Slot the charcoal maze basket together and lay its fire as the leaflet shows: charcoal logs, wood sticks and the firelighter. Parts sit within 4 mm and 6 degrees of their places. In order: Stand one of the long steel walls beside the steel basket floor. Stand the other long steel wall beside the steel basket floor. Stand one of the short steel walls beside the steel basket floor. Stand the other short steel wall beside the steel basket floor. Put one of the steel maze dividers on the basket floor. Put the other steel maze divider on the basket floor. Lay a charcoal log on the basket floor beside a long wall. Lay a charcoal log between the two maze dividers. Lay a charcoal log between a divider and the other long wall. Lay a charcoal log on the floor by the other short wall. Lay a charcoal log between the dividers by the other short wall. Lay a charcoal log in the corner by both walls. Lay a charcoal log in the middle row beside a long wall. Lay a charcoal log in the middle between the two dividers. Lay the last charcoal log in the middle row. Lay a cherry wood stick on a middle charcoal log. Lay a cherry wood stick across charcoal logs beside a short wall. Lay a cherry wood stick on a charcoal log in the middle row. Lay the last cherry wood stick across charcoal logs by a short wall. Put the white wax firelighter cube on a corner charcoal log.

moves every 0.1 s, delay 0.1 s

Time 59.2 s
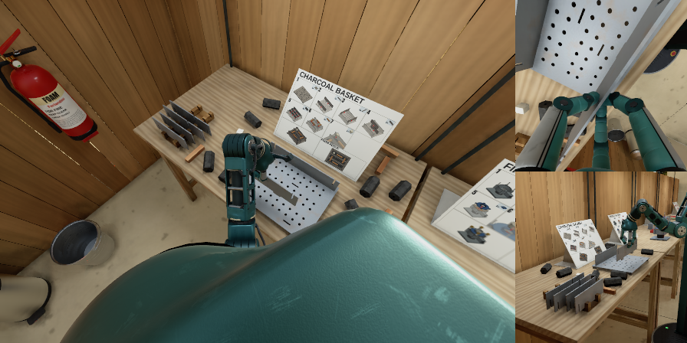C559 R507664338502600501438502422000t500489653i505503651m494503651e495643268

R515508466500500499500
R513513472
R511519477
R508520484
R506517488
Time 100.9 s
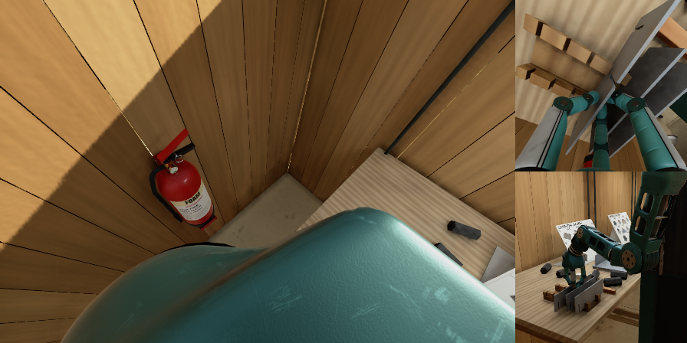C559 R591695282500600500427500432007t500487653i509505654m489506653e516645247

Rt500522489i478487483m523487484
Rt500527484i471483476m528484479
Rt500527483i474485478m525486480
Rm524486481
Ri475485479m523486481
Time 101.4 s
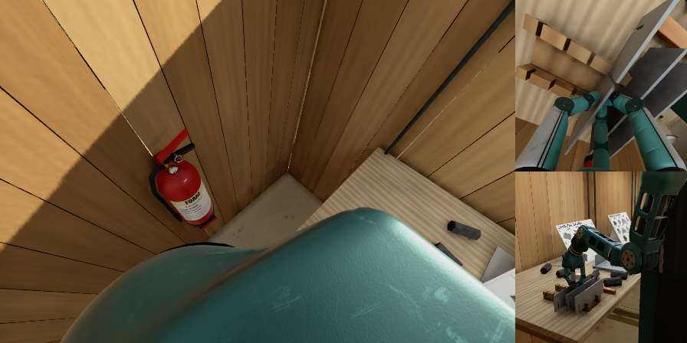C559 R591696282500600500427500432000t500489653i506503652m494503651e516645247

Ri475485479
hold
R499499500
R499498500i476485480m523486482
R500495500i476485480
R500492500i476484480m523486482
R500488500i476484480m523486482
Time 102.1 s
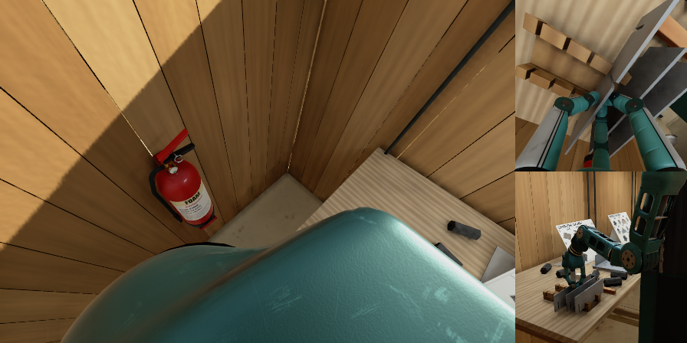C559 R590695282500600500427500432000t500489653i506503652m494503651e516645246

R500485500i476484480m523486482
R500481500t500528482i476484480m523486482
R500480499i477484480m522486482
R500478499i477484480m522486482
R501475500i477484480m522486482
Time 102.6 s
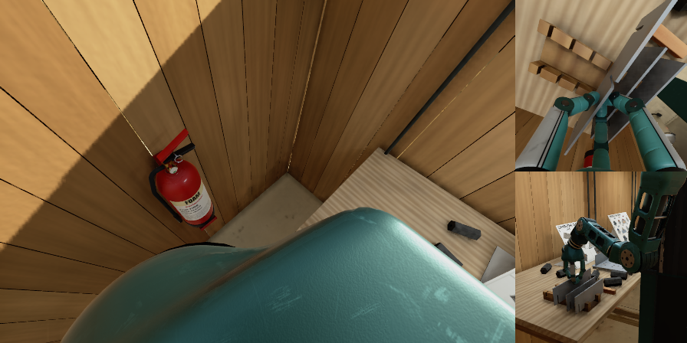C559 R590686281500600500427500432000t500489653i506503652m494503651e517645247

R501471500i477484480m522486482
R500470500i477483480m522486482
R499472500i477483480m522486482
R500476500i478483480m522486482
R500482500i478483480m522485482
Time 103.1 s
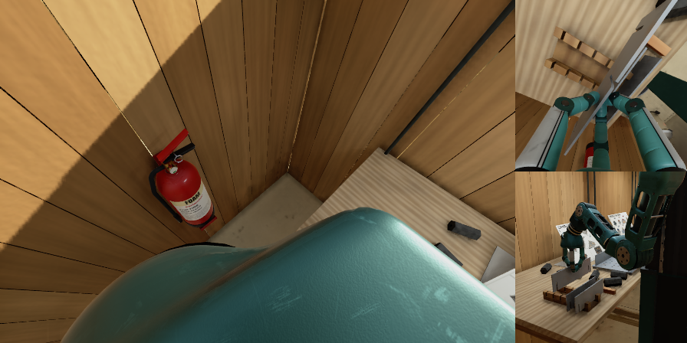C559 R590673282500600500427500432000t500489653i506503652m494503651e521643249

R500488500i478483480m522485482
R499493500t501528481i478483480m522485482
Ri478483481m522485482
Ri478483481m521485482
Ri479482481m521485482
Rt501529481i479482481m521485482
